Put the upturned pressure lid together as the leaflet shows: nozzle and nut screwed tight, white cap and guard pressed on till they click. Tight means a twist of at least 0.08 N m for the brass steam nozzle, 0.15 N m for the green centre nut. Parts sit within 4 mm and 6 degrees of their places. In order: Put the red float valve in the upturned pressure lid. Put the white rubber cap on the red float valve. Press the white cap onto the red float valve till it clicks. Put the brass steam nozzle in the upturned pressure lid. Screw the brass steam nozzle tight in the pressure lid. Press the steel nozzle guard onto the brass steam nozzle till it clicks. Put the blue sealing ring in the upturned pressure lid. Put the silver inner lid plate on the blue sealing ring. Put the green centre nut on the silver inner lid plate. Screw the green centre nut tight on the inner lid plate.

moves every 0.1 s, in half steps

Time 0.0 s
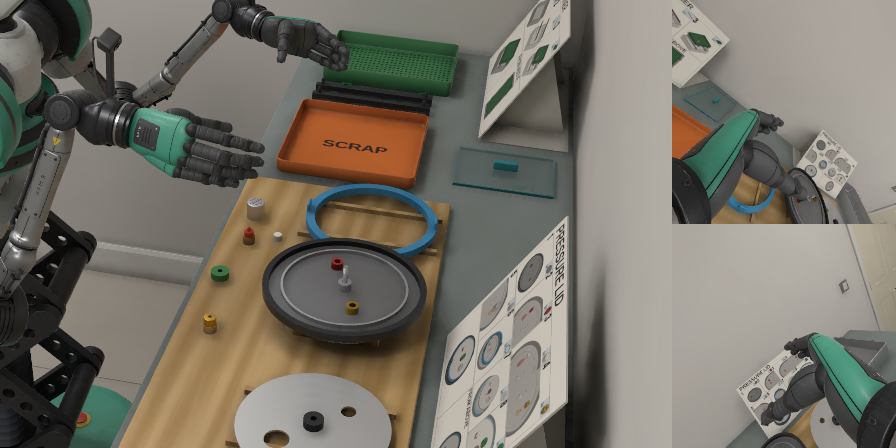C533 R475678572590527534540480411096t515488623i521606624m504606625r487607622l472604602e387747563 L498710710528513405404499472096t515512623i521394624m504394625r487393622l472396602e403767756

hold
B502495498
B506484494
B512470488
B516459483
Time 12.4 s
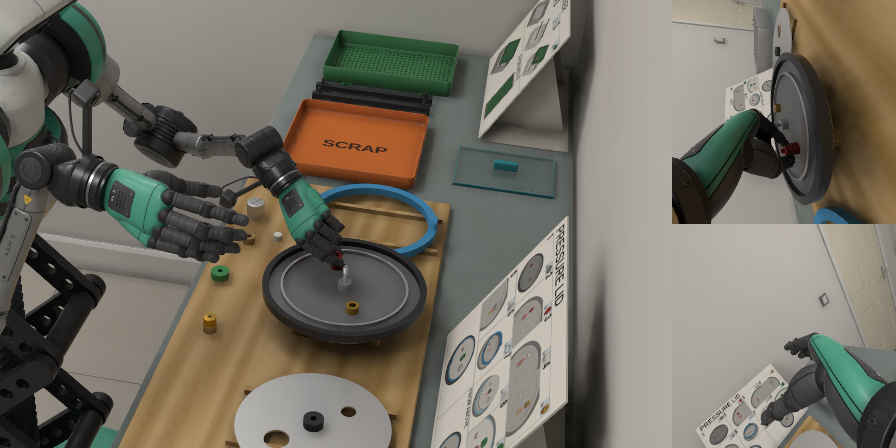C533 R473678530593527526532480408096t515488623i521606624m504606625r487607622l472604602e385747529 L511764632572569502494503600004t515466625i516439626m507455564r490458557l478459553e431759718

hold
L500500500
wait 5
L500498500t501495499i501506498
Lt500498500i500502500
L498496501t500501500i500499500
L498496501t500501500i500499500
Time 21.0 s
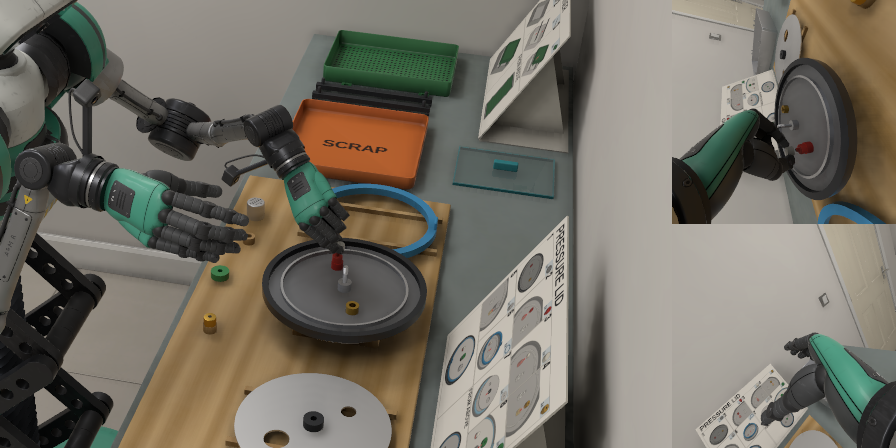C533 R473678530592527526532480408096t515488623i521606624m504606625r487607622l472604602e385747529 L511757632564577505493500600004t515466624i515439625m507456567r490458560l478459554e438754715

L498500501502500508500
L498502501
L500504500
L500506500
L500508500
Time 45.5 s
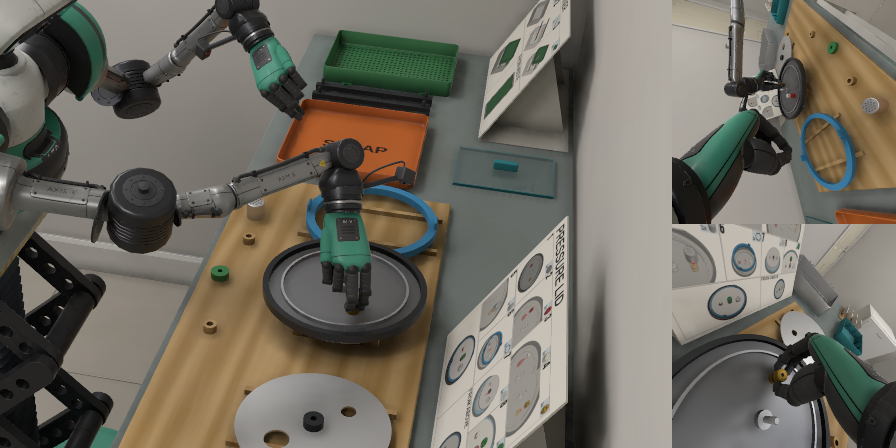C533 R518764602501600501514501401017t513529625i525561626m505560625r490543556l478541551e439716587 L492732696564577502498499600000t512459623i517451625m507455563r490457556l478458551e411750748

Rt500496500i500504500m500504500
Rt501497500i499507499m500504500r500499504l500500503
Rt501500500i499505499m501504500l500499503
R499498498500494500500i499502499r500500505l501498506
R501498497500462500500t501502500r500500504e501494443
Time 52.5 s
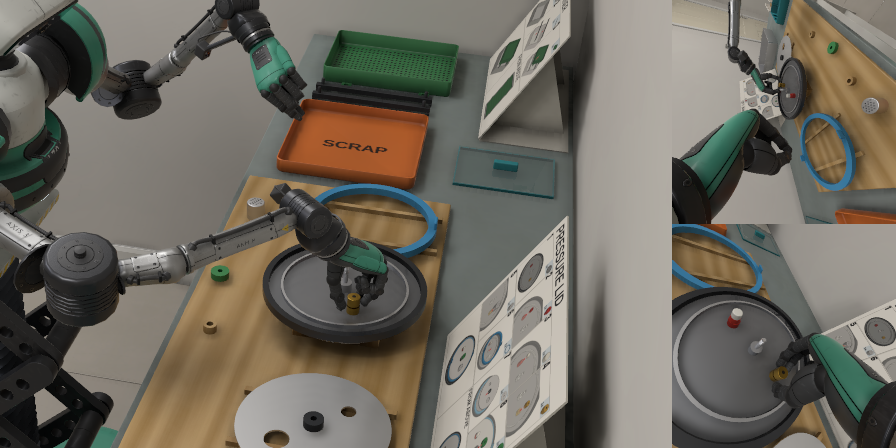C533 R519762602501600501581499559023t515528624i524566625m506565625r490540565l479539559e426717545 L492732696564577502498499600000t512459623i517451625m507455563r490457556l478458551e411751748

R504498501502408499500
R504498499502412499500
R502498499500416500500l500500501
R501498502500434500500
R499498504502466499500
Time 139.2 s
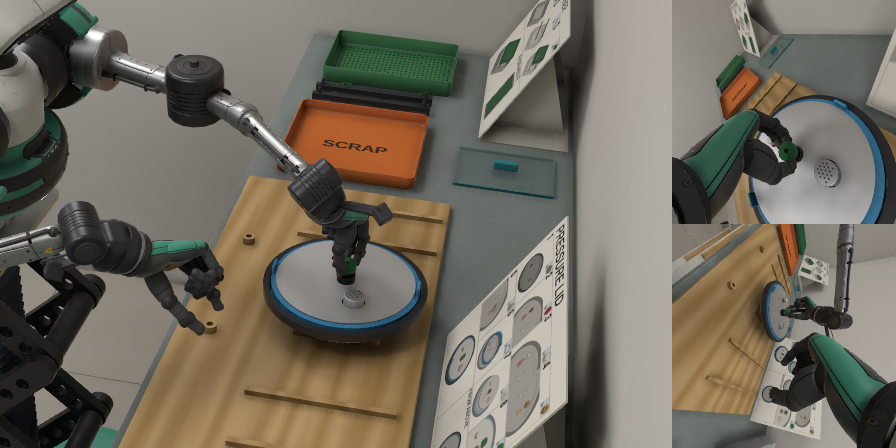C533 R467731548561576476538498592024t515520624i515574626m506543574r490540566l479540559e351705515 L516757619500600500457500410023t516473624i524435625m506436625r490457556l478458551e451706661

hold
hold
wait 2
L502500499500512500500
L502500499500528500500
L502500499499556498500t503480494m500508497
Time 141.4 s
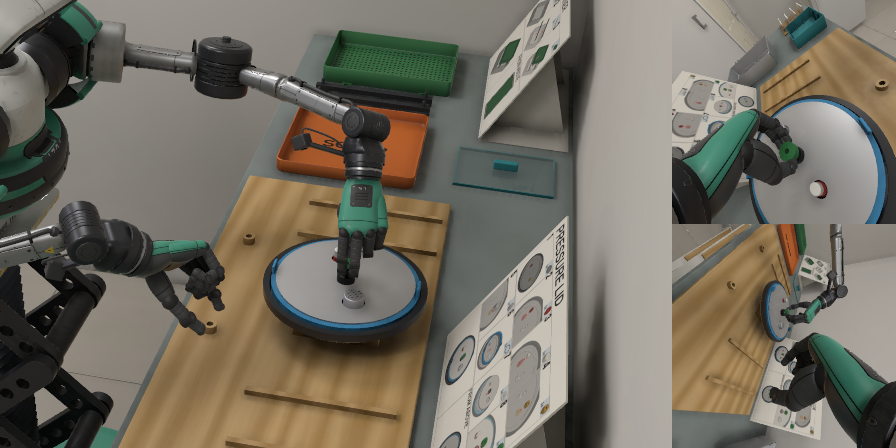C533 R467731548561576476538498592024t515520624i515574626m506543574r490540566l479540559e351704515 L517757618500600500510500600023t517474624i523435625m506437625r490457556l478458551e459712696

L495500497500530500500
Lt500480495i499510497m500504498
hold
L500498500500500500500
hold
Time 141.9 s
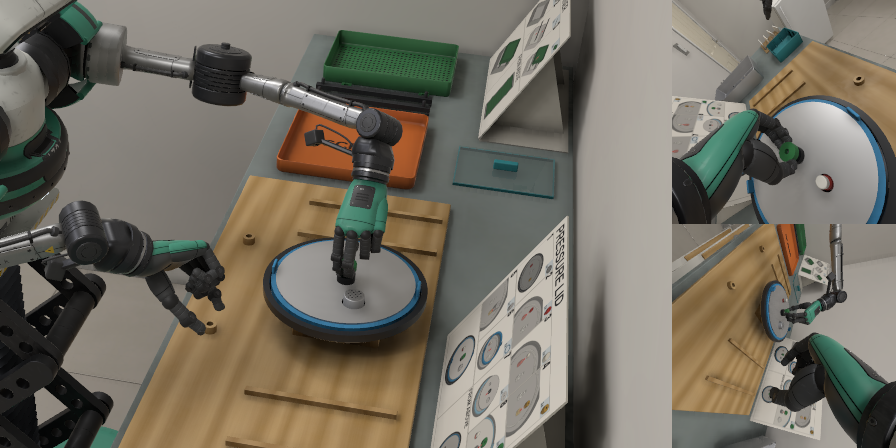C533 R467731548561576476538498592024t515520624i515574626m506543574r490540566l479540559e351704515 L516757618501600498523501597023t516474624i524436625m506437625r490457556l478458551e459712691

hold
hold
hold
L497500499502498499500t500490498i499505499m500503499
L497500499504494501500t500501500i500501500m500501500
L497500499504490501500i500499500m500499500
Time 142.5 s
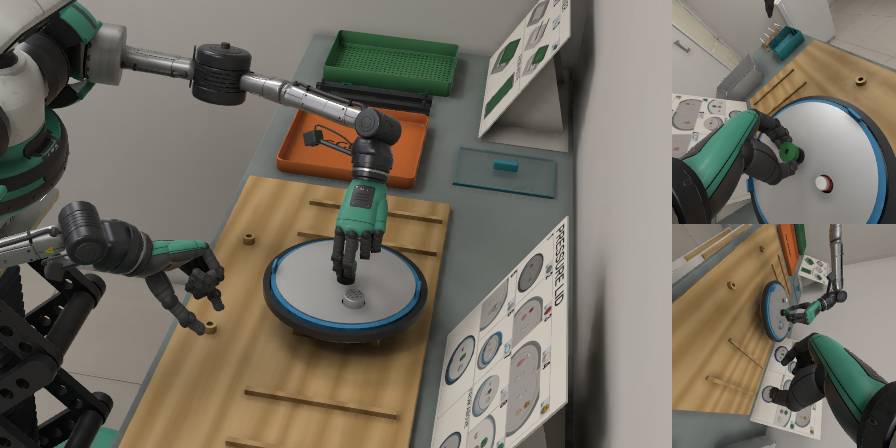C533 R467731548561576476538498592024t515520624i515574626m506543574r490540566l479540559e351704515 L516757618500600500520500598025t515476625i524435625m506437625r490457556l478458551e459712691

L497502499502484499500t500501500i500498500m500498500
L499502503500452500500t501501500i500497500m500497500
L499500504500418500500t501501500i500497500m500497500
L497498505500408500500t501502500i500495500m500493500r500502504l500501503e494480580
L495498504500410500500t500501500r500501503
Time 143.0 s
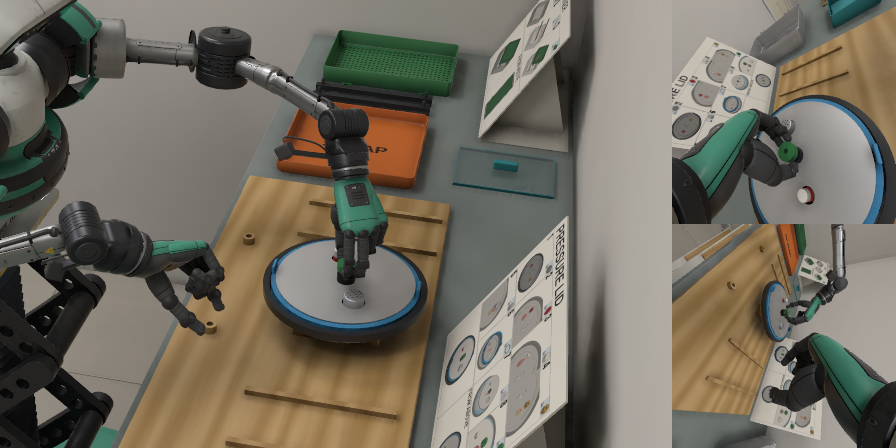C533 R467731548561576476538498592024t515520624i515574626m506543574r490540566l479540559e351704515 L516757619500600501461499592034t516479625i524430625m506430625r490458558l478459552e458711706

L496500501498412501500i500497500r500502507l501502506
L498498501498410501500t499499500r500501504l500501503
L500498500500404500500r500500504l500500502
L500498500500398500500r500500502l500500502
L499498498500394500500r500500502
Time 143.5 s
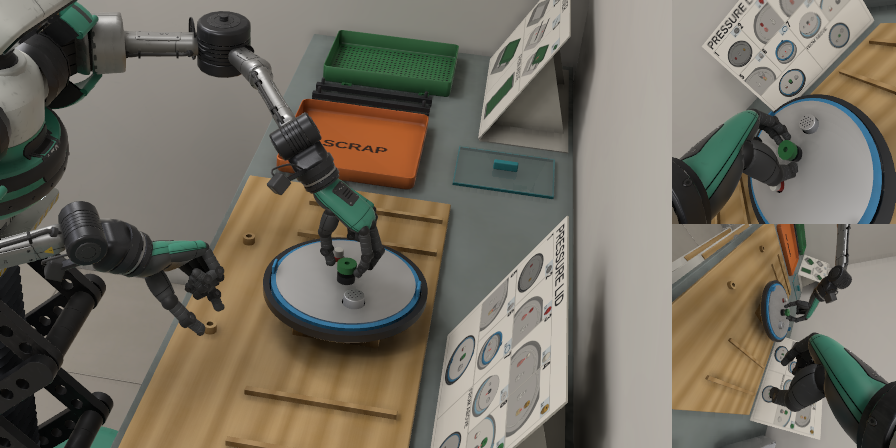C533 R467731548561576476538498592024t515520624i515574626m506543574r490540566l479540559e351704515 L515758619499600499404499528035t515479625i524428625m506428625r490459564l478460557e459705706

L499498498502390499500r500500502
L499500498502390499500r500501501l501500501
L499500496502390499500r500501501l501500501
L499500496503392501500e482502378
L497498499503406501500l500500501
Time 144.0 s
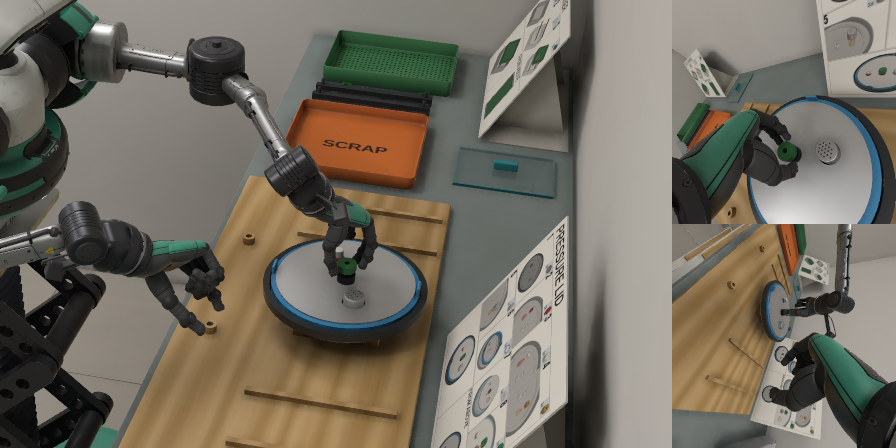C533 R467731548561576476538498592024t515520624i515574626m506543574r490540566l479540559e351704515 L516757618501600499424500435035t515478625i524428625m506428625r490460566l479461559e458705680

L497498499501420502500
L497502499501430502500
L496502499501456502500
hold
hold
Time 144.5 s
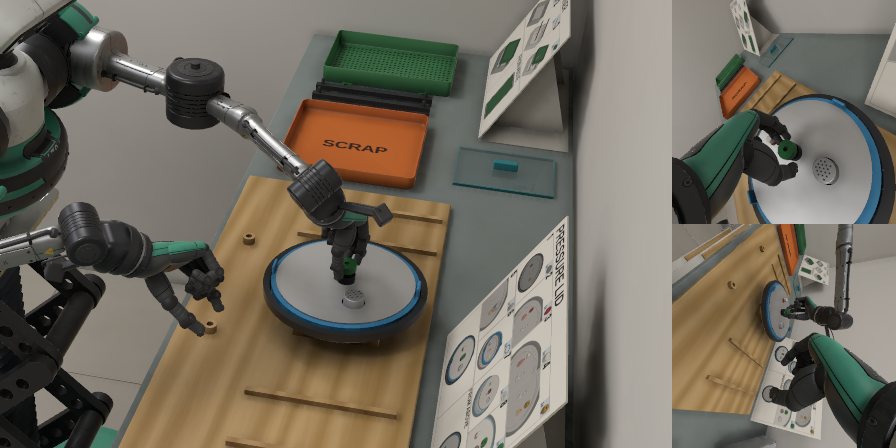C533 R467731548561576477538498592024t515520624i515574626m506543574r490540566l479540559e351704515 L516757618500600500457500410035t515478625i524428625m506428625r490460566l479461559e451706661

hold
hold
L498498501502502499500t500497500i500502500m500502500
L498498501502506499500t500494500i500505500m500505500
L500500500500510500500t500494500i500505500
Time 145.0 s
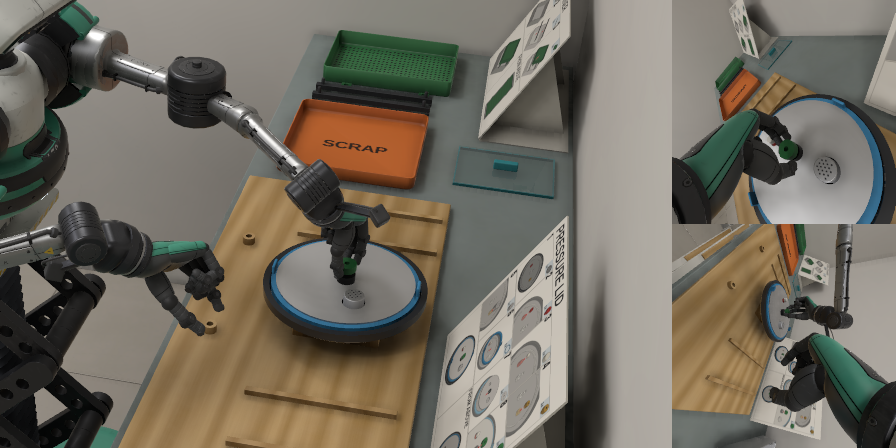C533 R467731548561576477538498592024t515520624i515574626m506543574r490540566l479540559e351704515 L516757618501600501454501411029t515474625i524430626m506431625r490460566l479461559e451706662

L500500500500520500500t500494500i499500500m500505500
L500500500500546500500t500495500m500499500
L498500501501572502500t500496499i499505499m500502499e533490592
L499500503501588502500t501490497i499510498m500506498r500500498l500500498
L499500503499598503500t501483494i499513497m500511496r500500497
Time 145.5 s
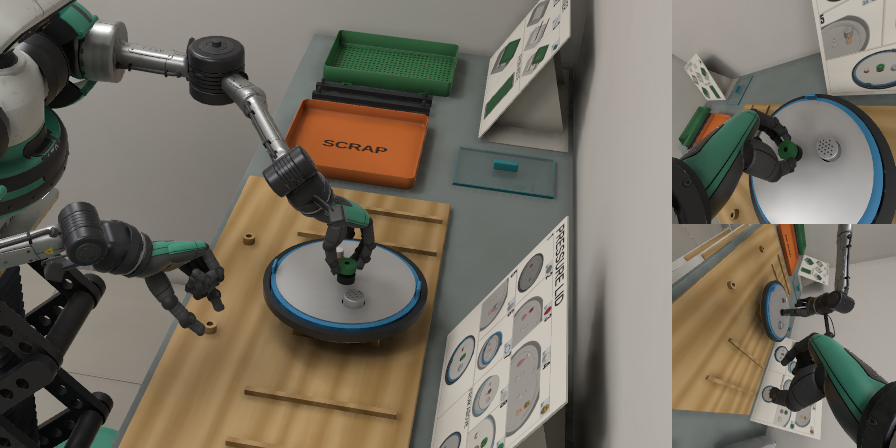C533 R467731548561576477538498592024t515520624i515574626m506543574r490540566l479540559e351704515 L515758619500600501413500452024t515471625i524431626m506432625r490460565l478461558e458705681

L499500503498606501500t501487496i499509498m500508497r500500497l501500497e514494609
L499500503498608501500t501485495i499509498m500508497r500500497
L499498503499608503500t501483495i499510498r500500497l501499498
L498498501499608503500t500481494i499511497m500509497r500500497l500500498e493508576
L500500500498604501500t500482494r500500497l500500498
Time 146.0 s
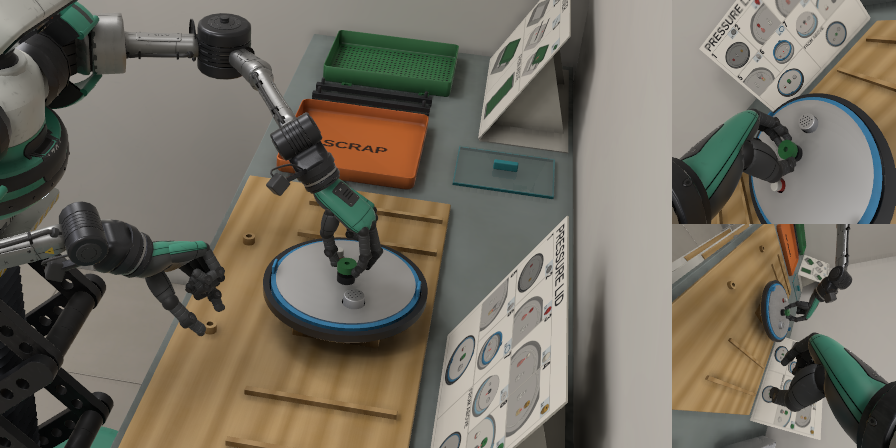C533 R467731548561576477538498592024t515520624i515574626m506543574r490540566l479540559e351704515 L515758619499600501413499548023t515470624i524432625m506432625r490460560l479460555e459706706

L500500500498596501500m500510497l500500498e494508533
L501498502498590501500r500499498l500499498
L500498500499590503500
L502498499499590503500
L502498499499590503500t502482494m500510496r499499499l500499498
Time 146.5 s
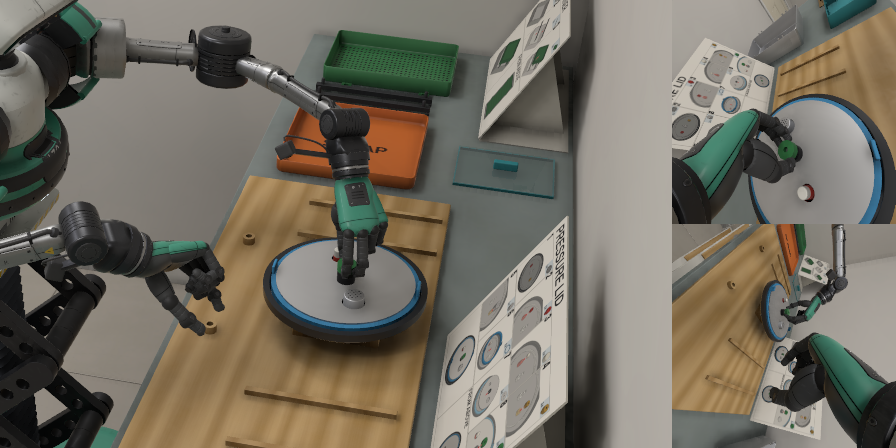C533 R467731548561576476538498592024t515520624i515574626m506543574r490540566l479540559e351705515 L516758619500600501479499598023t515471624i525432625m506433625r490459558l478459552e458711707

L502498499500590500500
L500498500500576500500
L497498499498542501500r500499499
Lt501484495i498509498m500508497
L498498501t501485496i498508498m500507498r500499499
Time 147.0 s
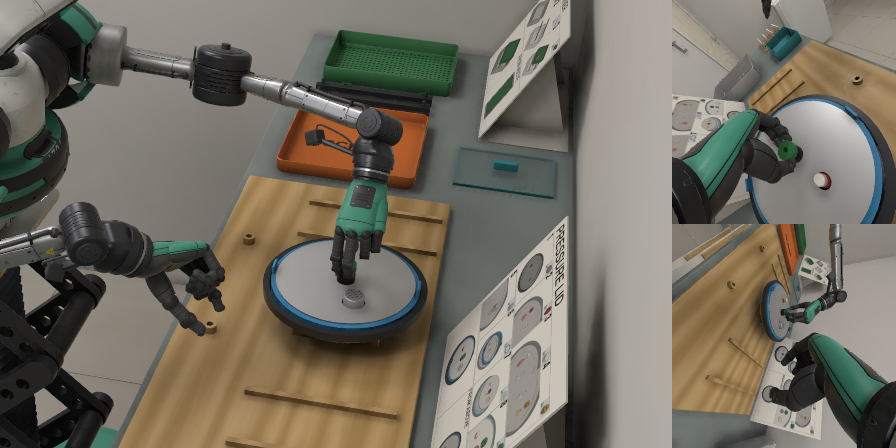C533 R467731548561576477538498592024t515520624i515574626m506543574r490540566l479540559e351705515 L516757619500600500522500598023t515471624i524433625m506433625r490458556l478458551e459712691

L498498501502500499500t501484495
Lt501482495i498509498m500509497
Lt501489497i499506499m500505498
L500498500500496500500t500498500i500501500m500501500
L500498500500492500500t500501500i500499500m500499500
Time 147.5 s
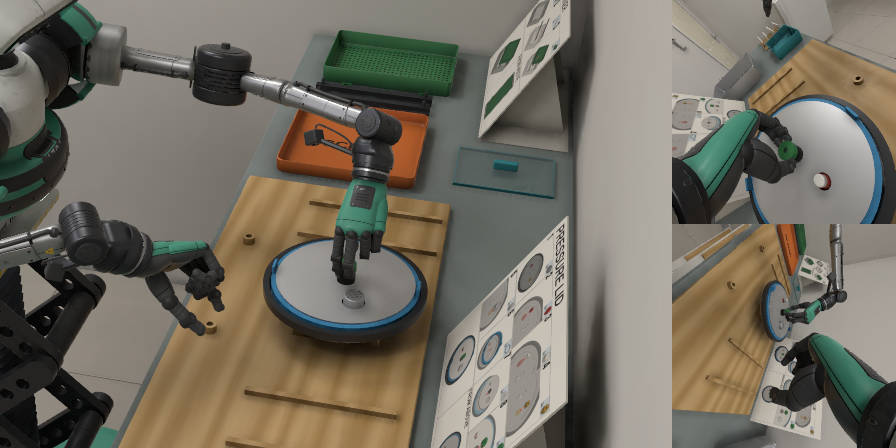C533 R467731548561576477538498592024t515520624i515574626m506543574r490540566l479540559e351705515 L516757619500600501520499598025t515473625i524432626m505432625r490457556l478458551e459712691

L498500501500490500500t500501500i500498500m500498500
L498500501500490500500t500501500i500498500m500498500e501496516
Lt501502500i500497500m500497500
Lt501503500m500497500
Lt500504500r500501502l500501501
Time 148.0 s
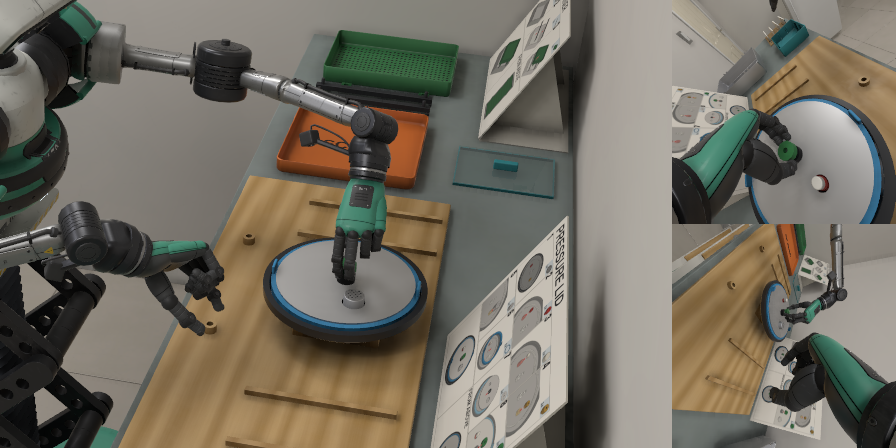C533 R467731548561576476538498592024t515520624i515574626m506543574r490540566l479540559e351704515 L516757619500600501515499599033t515476625i524428626m505428625r490458556l478458551e459712694

Lm501500500r500503503l501502505
L501500502500484500500m501500500r500502506l500501504
L501498502500446500500t500501500r500501504l501502504
L499498503500416500500l501501504
L496498501499410498500r500500502l501500504e493474569
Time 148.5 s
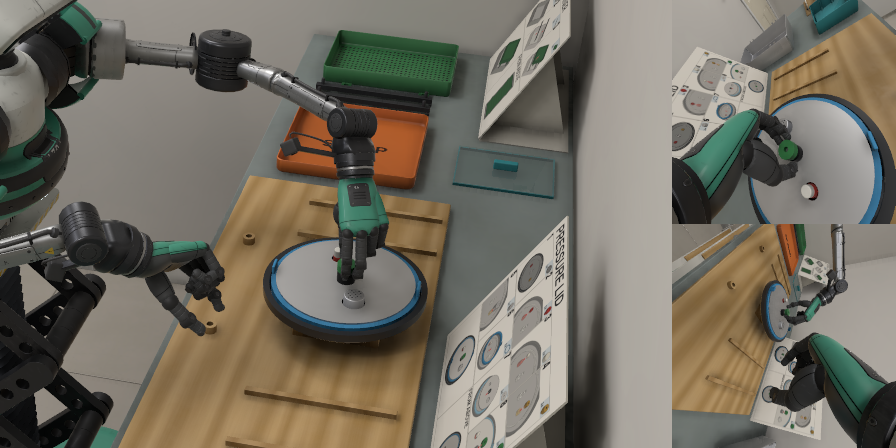C533 R467731548561576477538498592024t515520624i515574626m506543574r490540566l479540559e351704515 L516758619500600501472499596035t515478625i524428626m506428625r490460562l479461557e459712704

L496498499499412498500r500500502
L497498499498412501500r500500502
L497500499498410501500r500500502l500500501
L497500499500406500500r500500502
L499498498502400499500
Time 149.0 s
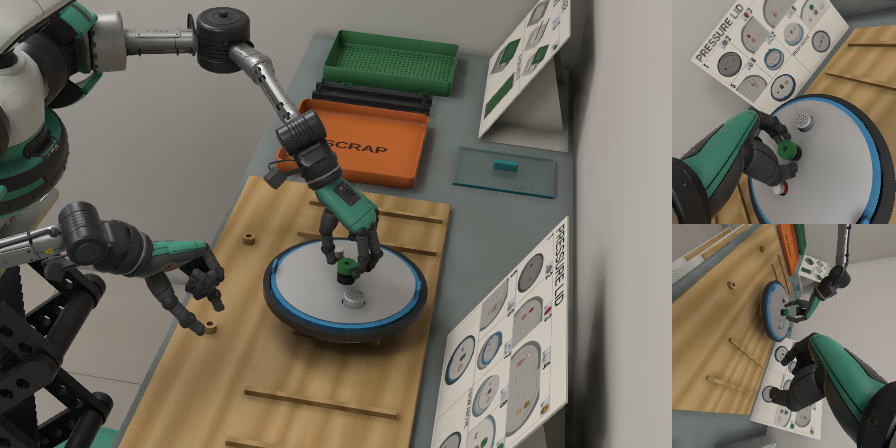C533 R467731548561576476538498592024t515520624i515574626m506543574r490540566l479540559e351704515 L515758619499600500410499543035t515478625i524428626m506428625r490460565l479461560e458704708

L499498498502394499500
L499498496500390500500
L499498496502390499500
L499500498502390499500e491500387
L497500499502394499500
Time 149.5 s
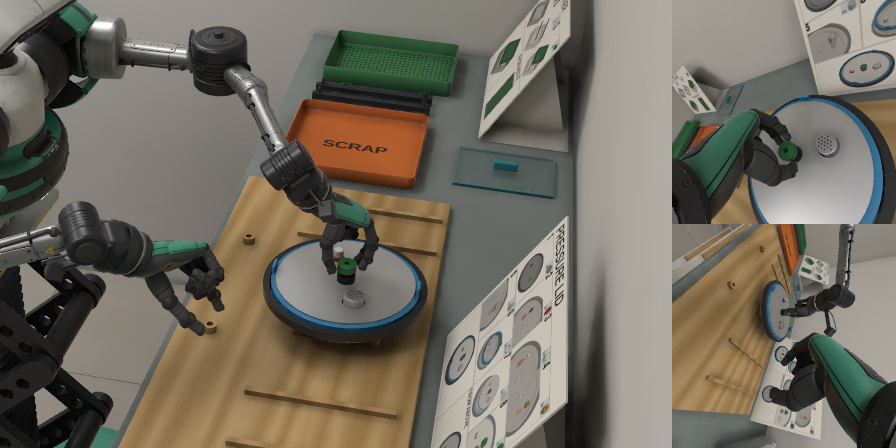C533 R467731548561576476538498592024t515520624i515574626m506543574r490540566l479540559e351704515 L516757619501600499416500446035t515478625i524428626m506428625r490460566l479461560e459703686

L497498497503408501500
L497500497501422504500
L496502499501436502500
L496500499502462499500
hold
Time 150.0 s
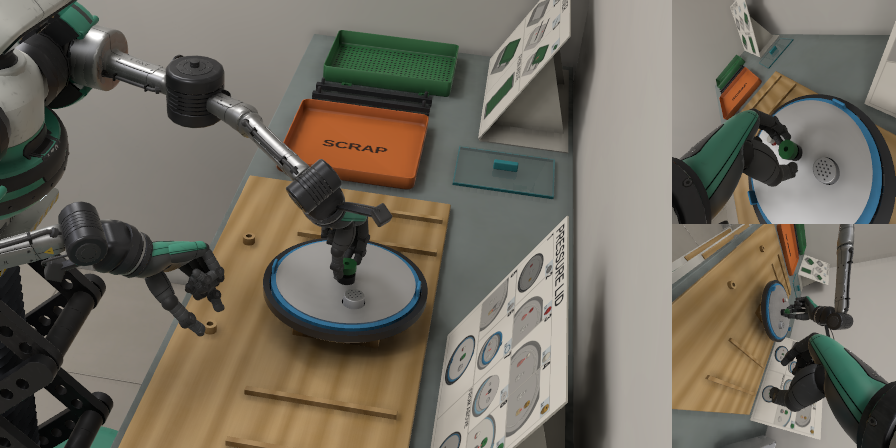C533 R467731548561576476538498592024t515520624i515574626m506543574r490540566l479540559e351704515 L516757618501600500458501409035t515478625i524428626m506428625r490460566l479461560e451706661

L499500503
hold
hold
L500500500499502503500t500496500i500505500m500503500
L499500498499506503500t500494500i500506500m500505500
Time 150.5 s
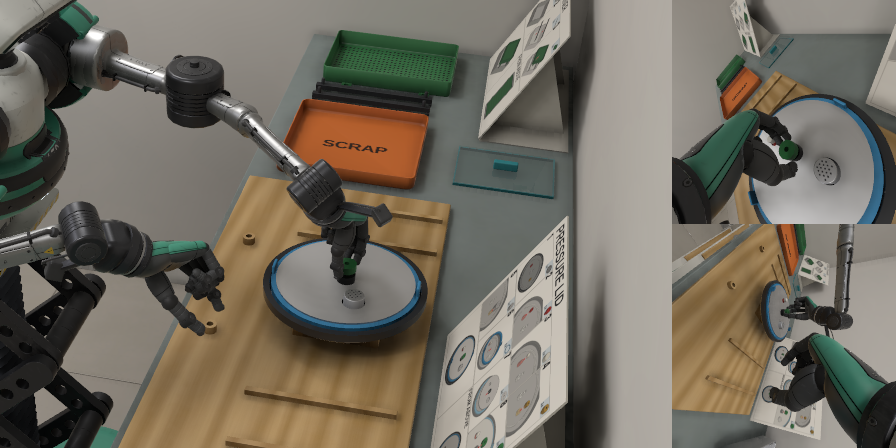C533 R467731548561576477538498592024t515520624i515574626m506543574r490540566l479540559e351704515 L516757618500600500456500410031t515476625i524431626m506430625r490460566l479461560e451706661

L500500500500512500500i500506500m500505500
L500500500500520500500t500495500i499502499m500505500
L500498500500546500500t500499500i499503499m500501500
L498498501498572501500t501492498i499507499m500503499r500500499l500500499e535486598
L499500503498588501500t501487496i499510498m500506497r500500497l500500497
